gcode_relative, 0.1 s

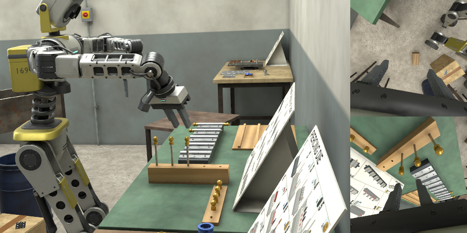R 519 -463 180, 33 36 -87, -82 57 -8, 33. L 310 271 151, 0 0 -100, -96 -29 0, 88. Base. Camera 559 -1851 511, -4 98 -22, 100 3 -5

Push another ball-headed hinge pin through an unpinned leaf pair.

T1 G91 G1 X0.3 Y-8.4 Z-3.9 A1.7 B0.9 C-1.4 S33.0
T2 G91 G1 X0.0 Y0.0 Z0.0 A0.0 B0.0 C0.0 S98.0
